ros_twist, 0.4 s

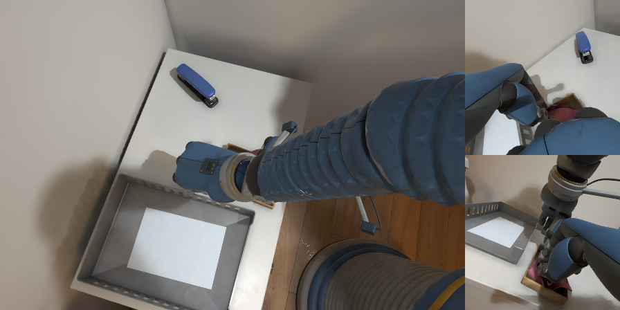R 589 275 40, 14 34 -93, 69 64 34, 0, tips 26 62 198, 35 84 201, 11 72 101, -19 69 90. L 665 361 33, -4 -4 -100, -77 -64 5, 0, tips 26 -62 198, 30 -88 201, 11 -71 107, -18 -67 95. Camera 469 417 817, 27 -15 -95, -49 -87 0

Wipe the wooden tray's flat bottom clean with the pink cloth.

right_twist: {linear: {x: -0.001, y: -0.008, z: 0.001}, angular: {x: 0.00, y: 0.00, z: 0.00}}
right_gripper: {position: 0.000}
right_thumb: {thumb_x: 0.000, thumb_y: 0.000, thumb_z: 0.000}
right_index: {index_x: 0.000, index_y: 0.000, index_z: 0.000}
right_middle: {middle_x: 0.000, middle_y: 0.000, middle_z: 0.000}
right_ring: {ring_x: 0.000, ring_y: 0.000, ring_z: 0.000}
left_twist: {linear: {x: 0.001, y: 0.001, z: 0.000}, angular: {x: 0.00, y: 0.00, z: 0.00}}
left_gripper: {position: 0.000}
left_thumb: {thumb_x: 0.002, thumb_y: -0.008, thumb_z: -0.002}
left_index: {index_x: 0.003, index_y: 0.013, index_z: -0.004}
left_middle: {middle_x: 0.000, middle_y: -0.003, middle_z: -0.012}
left_ring: {ring_x: 0.000, ring_y: -0.003, ring_z: -0.011}
